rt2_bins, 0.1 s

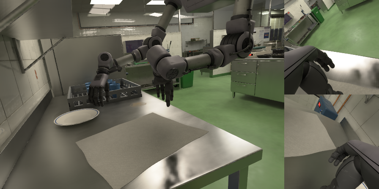R 581 -101 99, 2 2 -100, 59 81 2, 58, tips 15 11 124, 24 83 126, 5 84 125, -14 84 122, -36 84 110. L 327 92 99, -1 -2 -100, 59 81 -2, 58, tips 15 -10 124, 24 -83 126, 5 -84 125, -14 -84 122, -36 -84 110. Base. Camera 677 696 320, -34 -91 -25, -92 37 -10

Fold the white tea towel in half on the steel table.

0 128 127 121 128 128 128 101 128 128 128 128 128 128 128 128 128 128 128 128 128 128 128 128 128 122 128 128 128 99 128 128 128 128 128 128 128 128 128 128 128 128 128 128 128 128 128 128
